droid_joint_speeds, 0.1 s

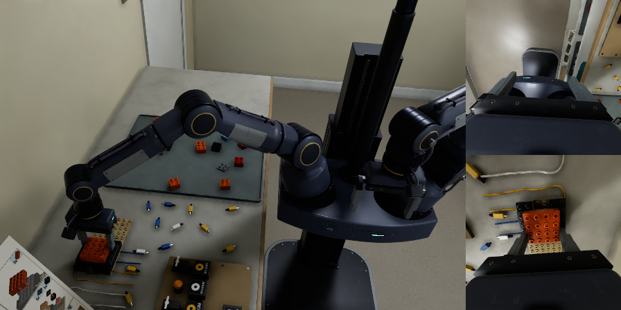R joints 53 43 -11 53 -2 66 -60, 345 -709 51, 0 0 -100, 1 -100 0, 63. L joints -42 20 10 100 -16 77 58, 308 -21 264, 0 0 -100, 0 -100 0, 110. Torso joints 480. Base. Camera 945 -304 906, -77 -7 -64, -12 99 4

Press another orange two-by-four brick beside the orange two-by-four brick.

[0.00, 0.00, 0.00, 0.00, 0.00, 0.00, 0.00, 0.30, 0.00, 0.00, 0.00, 0.00, 0.00, 0.00, 0.00, 0.00, 0.000, 0.000, 0.000, 0.00]
